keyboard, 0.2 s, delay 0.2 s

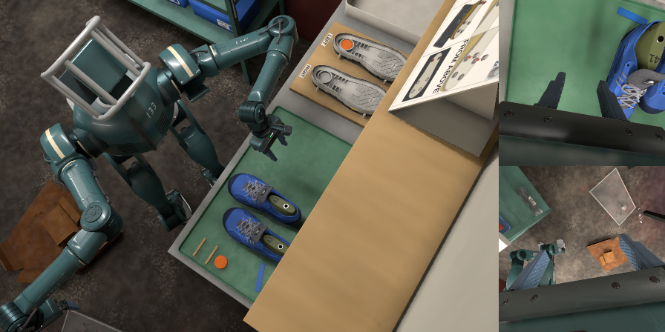R -704 1278 25, 0 100 0, -81 0 -59, 110. L -77 1351 536, 29 94 -19, -56 1 -83, 50. Base. Camera 1515, -12 93 34, 99 12 0

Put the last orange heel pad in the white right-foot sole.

L> a30 r1 s47 x1
